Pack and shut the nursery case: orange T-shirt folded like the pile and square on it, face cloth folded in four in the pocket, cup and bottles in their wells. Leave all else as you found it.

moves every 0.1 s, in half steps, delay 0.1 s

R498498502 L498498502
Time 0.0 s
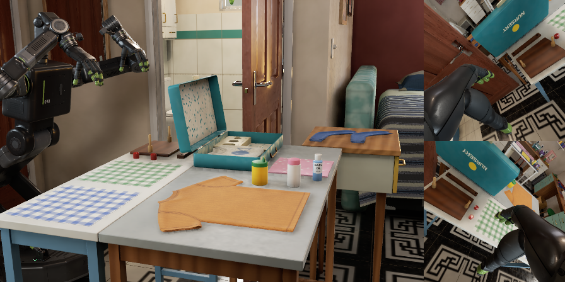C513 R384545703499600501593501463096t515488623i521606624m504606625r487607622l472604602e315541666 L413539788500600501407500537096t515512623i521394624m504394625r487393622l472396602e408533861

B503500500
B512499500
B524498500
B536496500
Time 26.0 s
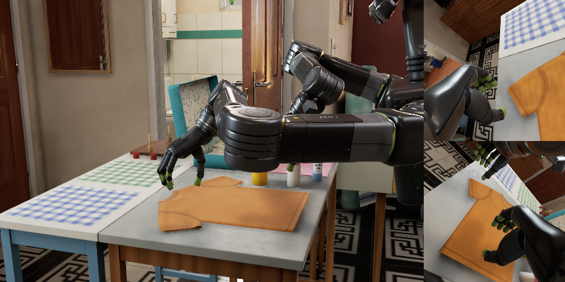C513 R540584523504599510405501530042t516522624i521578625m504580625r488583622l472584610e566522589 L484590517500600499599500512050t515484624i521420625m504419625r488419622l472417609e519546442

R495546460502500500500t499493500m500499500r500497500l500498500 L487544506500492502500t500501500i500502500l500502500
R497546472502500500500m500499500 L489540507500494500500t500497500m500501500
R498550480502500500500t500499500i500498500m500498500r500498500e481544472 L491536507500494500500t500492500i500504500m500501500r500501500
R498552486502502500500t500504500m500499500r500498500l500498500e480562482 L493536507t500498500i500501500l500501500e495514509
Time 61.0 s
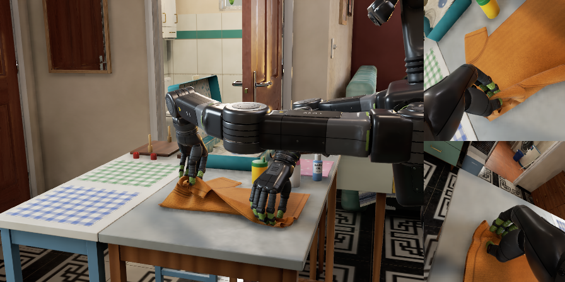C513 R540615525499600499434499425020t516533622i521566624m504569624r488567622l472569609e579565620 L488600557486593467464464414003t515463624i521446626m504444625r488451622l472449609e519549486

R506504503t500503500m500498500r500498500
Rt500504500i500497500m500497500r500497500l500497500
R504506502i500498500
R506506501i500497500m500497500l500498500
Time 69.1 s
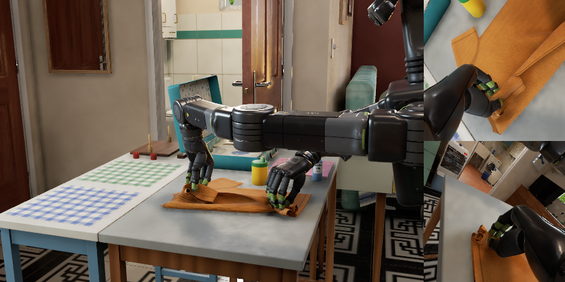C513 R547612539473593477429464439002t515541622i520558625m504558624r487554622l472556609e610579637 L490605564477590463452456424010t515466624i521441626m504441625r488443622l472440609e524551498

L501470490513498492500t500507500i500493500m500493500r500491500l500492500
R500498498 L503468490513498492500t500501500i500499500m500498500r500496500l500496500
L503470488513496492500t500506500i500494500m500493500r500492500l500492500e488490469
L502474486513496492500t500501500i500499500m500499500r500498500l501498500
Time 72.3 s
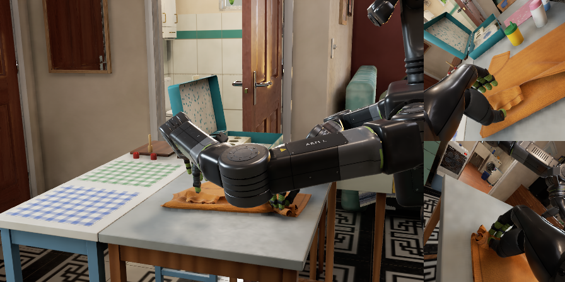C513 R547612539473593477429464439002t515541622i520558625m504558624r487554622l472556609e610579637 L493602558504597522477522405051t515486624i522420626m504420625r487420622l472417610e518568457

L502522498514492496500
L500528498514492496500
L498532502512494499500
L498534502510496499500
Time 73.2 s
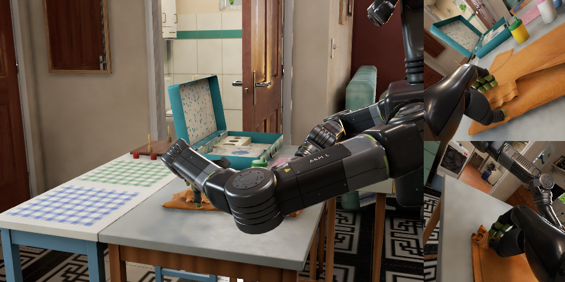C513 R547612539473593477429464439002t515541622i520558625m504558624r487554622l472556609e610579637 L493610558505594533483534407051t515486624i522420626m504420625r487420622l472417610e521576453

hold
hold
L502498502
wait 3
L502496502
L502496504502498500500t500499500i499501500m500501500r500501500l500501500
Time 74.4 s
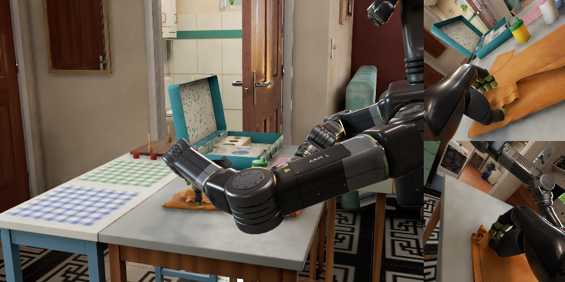C513 R547612539473593477429464439002t515541622i520558625m504558624r487554622l472556609e610579637 L493610560505594535484535408049t515485624i521421626m504421625r487421622l472418610e521577454

L503500510502500500500t500495500i500503500m500502500r500505500l500505499
L503498510502500500500t500501500i500501500m500501500r500499500l500499500
L503498508t500500499m500501500
L505498507502500500500t500499500i500501500r500499500l500499500
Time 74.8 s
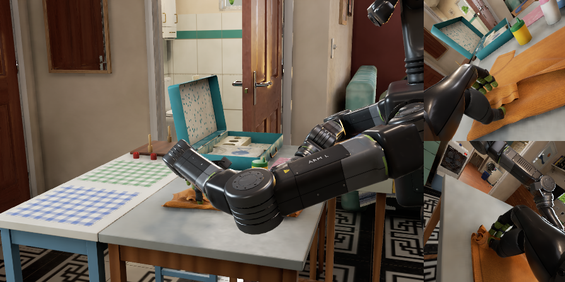C513 R547612539473593477429464439002t515541622i520558625m504558624r487554622l472556609e610579637 L493610562506593536484536408045t515483624i521423626m504422625r487425622l472422609e521578456

L505498506t500499500m500501500r500499500
L502496504502500500500
L502496502m500501500
hold
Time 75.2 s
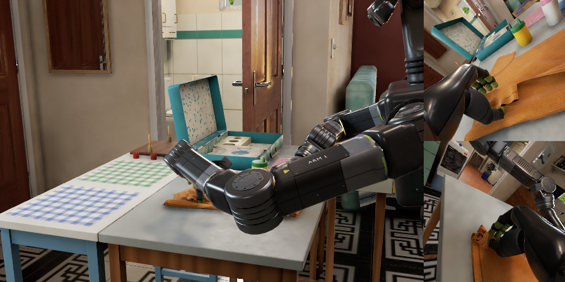C513 R547612539473593477429464439002t515541622i520558625m504558624r487554622l472556609e610579637 L494610564506593537484537409043t515482624i521424626m504424625r487423622l472422609e521578456

L502498500
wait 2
L502498496502500500500t500495500i500505500m500505500r500505500l500505500
L499498492t500496500i500503500m500501500r500507500l500506500
L499498490504500500500t500499500m500502500r500502500l500502500
L499498492506500499500t500496500i500506500m500505500r500504500l500505500
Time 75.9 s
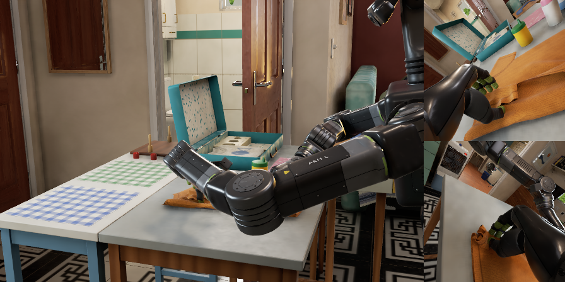C513 R547612539473593477429464439002t515541622i520558625m504558624r487554622l472556609e610579637 L493610563506592538484538409037t515479624i521427626m504426625r487428622l472426609e521579455

L502498496t500496500r500505500l500505500
L502496498504500500500i500506500m500505500r500505500
L504496498506500499500t500496500i500504500m500505500r500505500l500504500
L504498496506500499500t500496500i500504500m500505500r500504500l500504500
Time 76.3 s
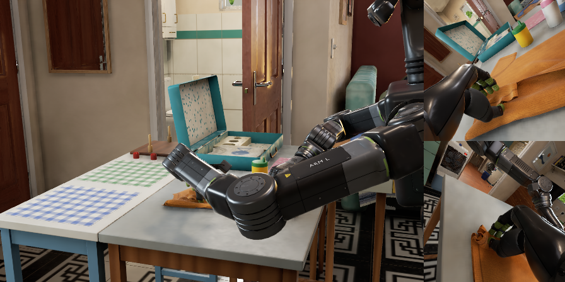C513 R547612539473593477429464439002t515541622i520558625m504558624r487554622l472556609e610579637 L493610562507591541484541410028t515476624i521433626m504432625r487433622l472431609e522580454

L502498498506500499500t500496500m500505500
L502496498506500499500t500495500i500503500m500504500r500503500l501503500
L502498498508500499500t500498500m500501500r500505500l501504500e504504496
L502498498508500499500t500494498i500505499m500502499r500507500l500506500
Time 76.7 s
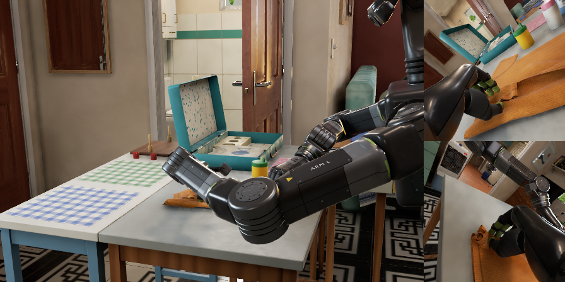C513 R547612539473593477429464439002t515541622i520558625m504558624r487554622l472556609e610579637 L494610562507589545485545412018t515471625i521437626m504437625r487437622l472435609e523582453

L502498498508500499500t500499500i500502500m500501500r500501500l500501500
L504498498508500499500t500495499i500503499m500502499r500504500l500504500
Lt499501501i500498500m500500501r500496500l500497500
Lr500497500l500497500
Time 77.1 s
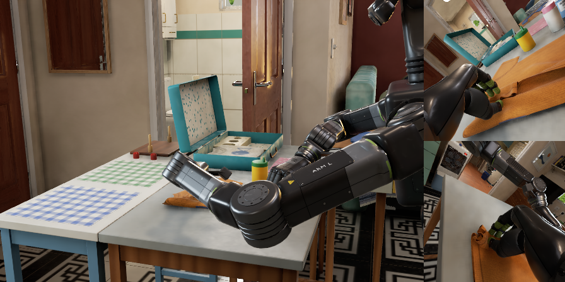C513 R547612539473593477429464439002t515541622i520558625m504558624r487554622l472556609e610579637 L494610562508586550485550415012t516467624i521441625m504439625r487441622l472440609e524584452

Lt500501500m500499500
hold
hold
R502496496 L500498500496500500500
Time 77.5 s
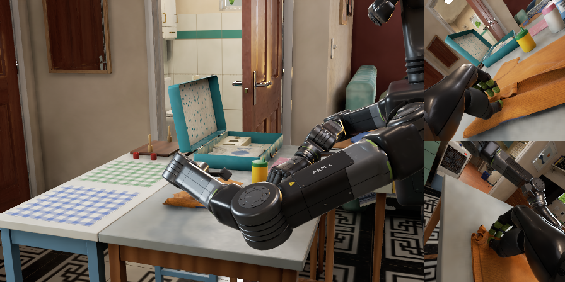C513 R547612539473593477429464439002t515541622i520558625m504558624r487554622l472556609e610579637 L494610562508586550485550415015t515468624i521438625m504438625r487438622l472436609e524584452

R501492494502500498500 L500500500494500501500
R501490492504500496500 L500500500492500501500
R501490492506498495500 L500500498492500501500
R501490490506498495500 L500500496490500503500
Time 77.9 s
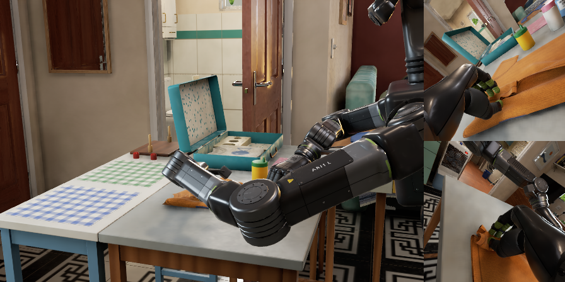C513 R547610538475594478429467438002t515541622i520558625m504558624r487554622l472556609e607578636 L493610562507589545485546413015t515468624i521438625m504438625r487438622l472436609e523582453

R499490490505500493500 L499502494488502503500
R498492486505500493500 L497500492488502501500
R496492486505498493500 L497500492488502501500
R496494486505498493500 L497500492488502503500
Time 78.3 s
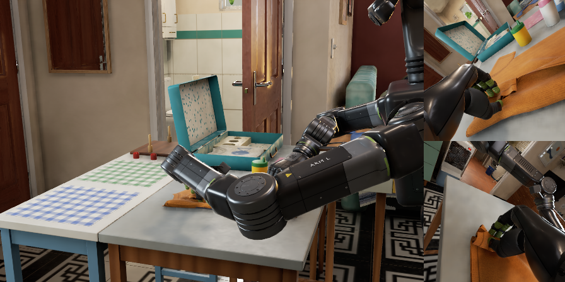C513 R547609535480596482428473437002t515541622i520558625m504558624r487554622l472556609e601575634 L493611560507592538483538409015t515468624i521438625m504438625r487438622l472436609e521579454

R494496487507500493500 L497498490488502503500r500502500l500502500
R496496484507500493500 L496498486488502501500t500496499i500502499m500501500r500505500l500505500
R494496483505498493500 L496498482488502501500t500492498i500504499m500502500
R494496483506498495500 L496500480490504503500t501490497i500505498m500502499
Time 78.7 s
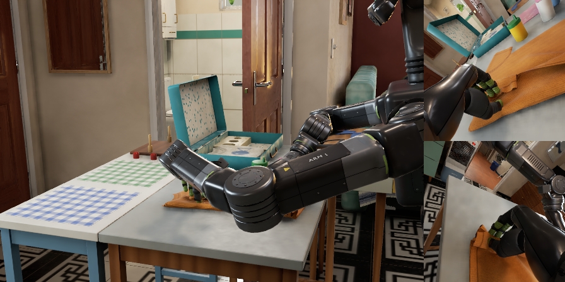C513 R545609533484598486427478435003t515541622i520558625m504558624r487554622l472556609e596574632 L492612558506595531481532407012t515466623i521439625m504438625r487441622l472439609e521576454

R494498483506498495500 L496500482490504503500i500504499m500502499
R494498483506498495500 L496498482490504503500t500497500i500502500r500501500l500501500
R494500485506500495500 L496498482490504501500t500501501i500500501
R496500484504500496500 L496500482492502501500t499510503i500495502m500498501r500495500l500495500
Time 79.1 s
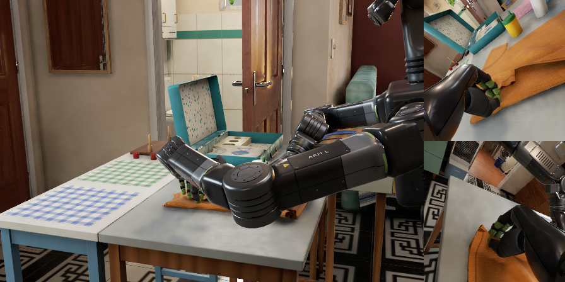C513 R544609530488599490427484434003t515541622i520558625m504558624r487554622l472556609e589572627 L490612553505597524478524405001t516459622i521444624m504440624r487443622l472441609e520573454

R496500486504500496500 L498500484492502501500
L501498490496502502500
hold
hold
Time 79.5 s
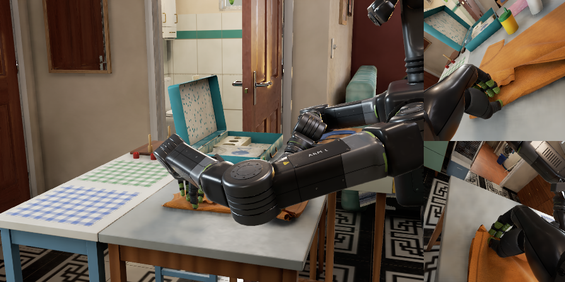C513 R543609528490599491427487433003t515541623i520558625m504558624r487554622l472556609e586571625 L490612551504598521477521405014t515468624i521439626m504439625r487438622l472436609e520573453

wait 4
R502498502
hold
hold
hold
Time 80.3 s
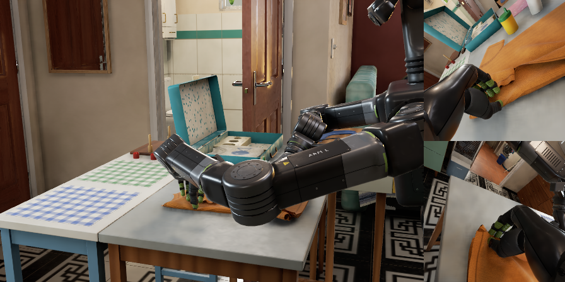C513 R543609528490599491427487433003t515541623i520558625m504558624r487554622l472556609e587571625 L490612551504598521477521405014t515468624i521439626m504439625r487438622l472436609e520573453

L502496500514500496500t500502500i500498500m500498500r500499500l500499500
L500494498527502493500t500503500i500497500m500497500r500497500l500497500
L499496494529502493500t500503500i500497500
L500496496524500495500t500503500i500497500m500498500r500497500l500497500
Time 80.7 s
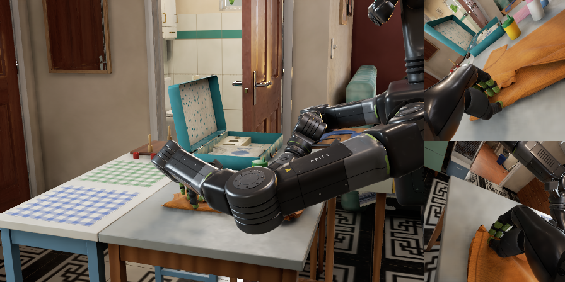C513 R543609528490599491427487433003t515541623i520558625m504558624r487554622l472556609e587571625 L490612551508594534477535409019t515470624i521436626m504436625r487435622l472434609e521578451

L504496502516500496500t500503500i500497500m500497500r500497500l500497500e507516493
L507496505510500497500e504508500
L505496507502500500500t500505500i500495500m500495500r500495500l500495500e498500504
L507498511494498503500t500503500i500498500m500498500r500498500l500498500e495492509
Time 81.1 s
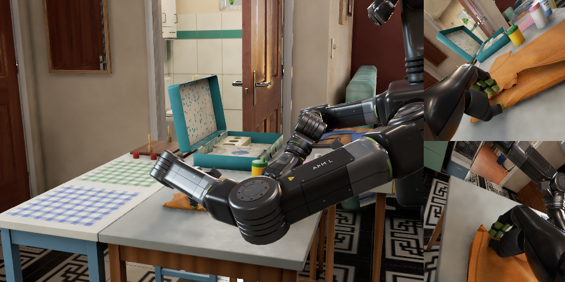C513 R543609528490599491427487433003t515541623i520558625m504558624r487554622l472556609e587571625 L490611552510591541478542412025t515473624i521433626m504433625r487432622l472430609e523580450

L508500515486498504500t500507500i500494500m500494500r500494500l500494500e490480515
L506500515480498504500t500502500i500498500m500498500r500498500l500498500
L504500514477498507500t500505500i500494500m500494500r500495500l501494500
L503500512477498507500t500502500i500498500m500498500r500498500l501498500
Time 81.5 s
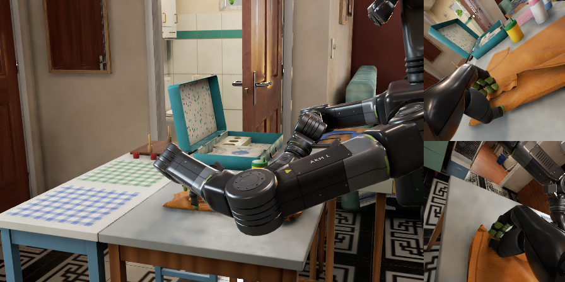C513 R543609528490599491427487433003t515541623i520558625m504558624r487554622l472556609e587571625 L491612555506595530478530407035t515478624i521428626m504428625r487427622l472426609e520575453

L505500509479500506500t500504500i500496500m500496500r500496500l500496500
L503502508478500504500r500498500
L503502506480500504500t500503500r500498500
L503500506480500504500i500499500m500499500l500499500
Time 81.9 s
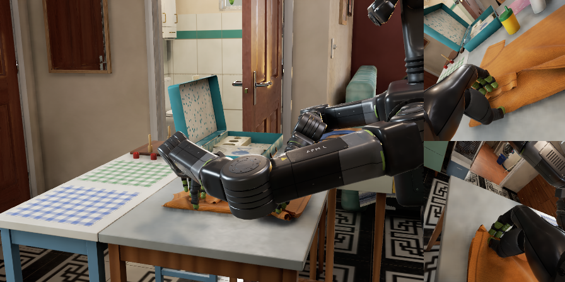C513 R543609528490599491427487433003t515541623i520558625m504558624r487554622l472556609e587571625 L491613556503599517477517404042t515481624i521425626m504425625r487424622l472422609e519571457

hold
L502498502
hold
hold
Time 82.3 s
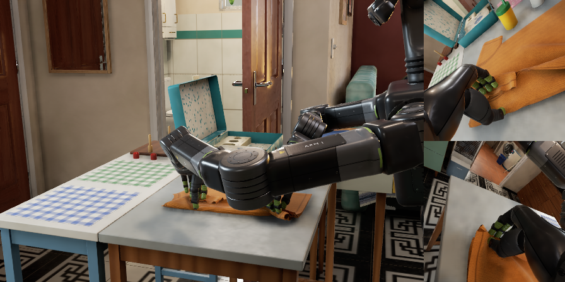C513 R543609528490599491427487433003t515541623i520558625m504558624r487554622l472556609e587571625 L491613556502599510477510403044t515483624i521424626m504424625r487424622l472421609e518568460

hold
L502498502498500502500t500503500i500496500m500496500r500496500l500496500
L503498506496500502500i500497500m500497500r500497500l500497500
L503498508t500507500i500494500m500494500r500494500l501495500
L501498508496500500500t500503500i500498500m500498500r500498500l500499500
